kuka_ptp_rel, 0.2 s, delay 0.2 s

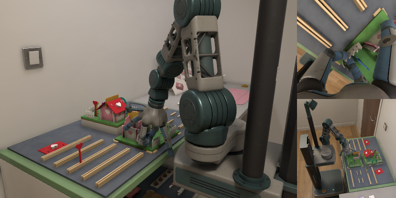R joints -87 121 8 140 -8 21 60, 349 33 47, 24 0 -97, -1 -100 0, 0, tips 0 -8 156, 110 0 149, 0 7 157, -111 0 149. Torso joints 596. Base. Camera -152 761 470, 54 -80 -27, -83 -56 0

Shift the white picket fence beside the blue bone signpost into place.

PTP_REL {A1 0.52, A2 -1.57, A3 -0.66, A4 -1.34, A5 1.01, A6 3.22, A7 0.84}
SET_index({index_x -2.2, index_y 0.0, index_z 1.5})
SET_ring({ring_x 1.1, ring_y 0.0, ring_z 1.5})
